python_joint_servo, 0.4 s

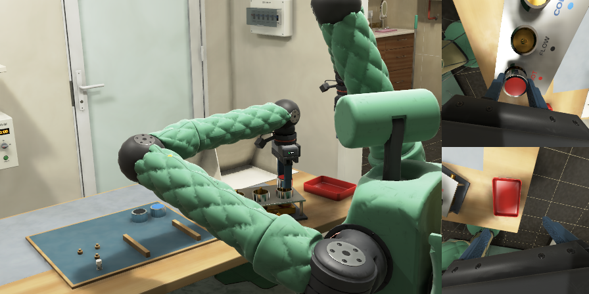R joints 163 -15 119 128 27 60 -79, 398 -559 214, 1 0 -100, 9 -100 0, 110. L joints 107 0 -84 107 107 -91 156, 473 -281 113, 1 0 -100, 74 -68 0, 46. Torso joints 457. Camera -335 1214 737, 55 -79 -29, -83 -56 -3
right.servo_j([2.840, -0.269, 2.075, 2.228, 0.471, 1.041, -1.382])
right.gripper.move(0.110)
left.servo_j([1.867, 0.000, -1.464, 1.872, 1.874, -1.587, 2.717])
left.gripper.move(0.046)
torso.move(0.457)

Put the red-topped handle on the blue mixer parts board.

left.servo_j([1.885, 0.001, -1.439, 1.857, 1.898, -1.608, 2.709])
left.gripper.move(0.036)
